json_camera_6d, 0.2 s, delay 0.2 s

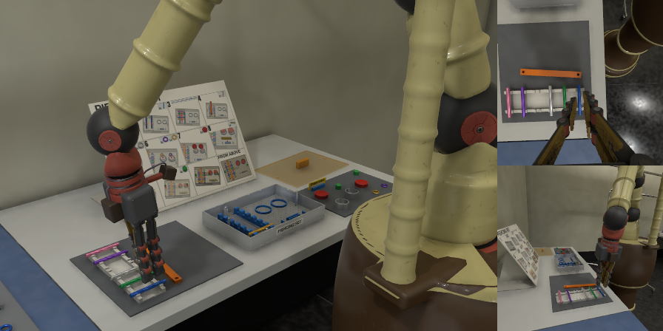R -186 187 980, 11 88 47, 67 28 -69, 14. Base. Camera 605, 2 -93 -37
{"arm": {"position": [-0.186, 0.187, 0.980], "rotation": [0.736, -0.390, 0.553, 0.668, 0.284, -0.688], "gripper": 0.014}, "base": [0.000, 0.000, 0.000]}

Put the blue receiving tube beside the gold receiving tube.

{"arm": {"position": [-0.188, 0.199, 0.985], "rotation": [0.741, -0.388, 0.547, 0.661, 0.285, -0.694], "gripper": 0.014}, "base": [0.000, 0.000, 0.000]}
